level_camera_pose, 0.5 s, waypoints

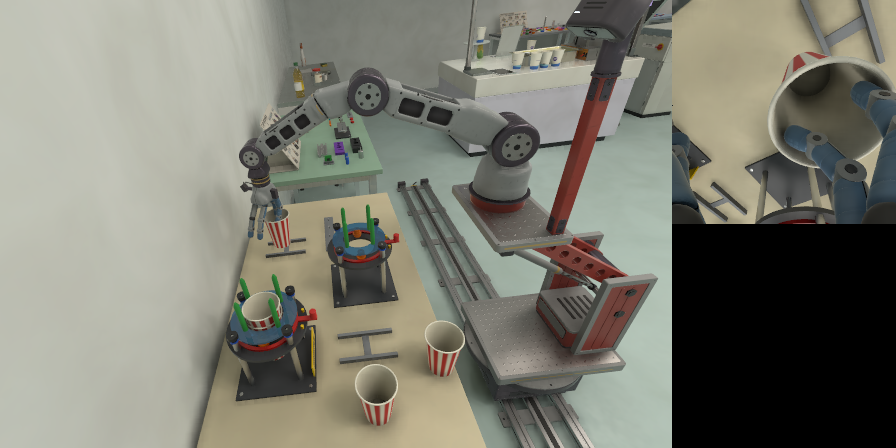R -291 618 953, -1 100 0, 43 0 91, 126, tips 18 -89 139, 18 59 149, -18 7 145, -18 -87 140. Base. Camera 830, -6 56 82, 99 11 0
R427654488499600500543500591126t500500500i500500500m500500500r500500500 B500500500

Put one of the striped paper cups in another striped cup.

R442640462499600500538501593126i500516495m500487493
